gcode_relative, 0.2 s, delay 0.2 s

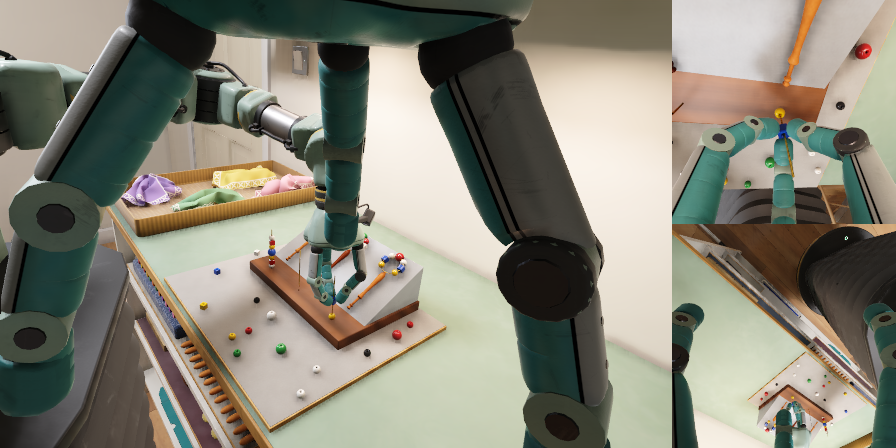R 330 -171 360, 0 0 -100, -57 82 0, 142, tips 0 -82 147, 71 41 147, -71 41 147. L 477 235 77, 1 -15 -99, 88 -47 8, 9, tips 0 12 146, 11 -7 146, -11 -6 147. Base. Camera 299 -282 448, 29 87 -41, 95 -29 7

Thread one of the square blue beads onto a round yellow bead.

T2 G91 G1 X0.3 Y-0.2 Z-3.3 A0.0 B0.0 C0.0 S0.0
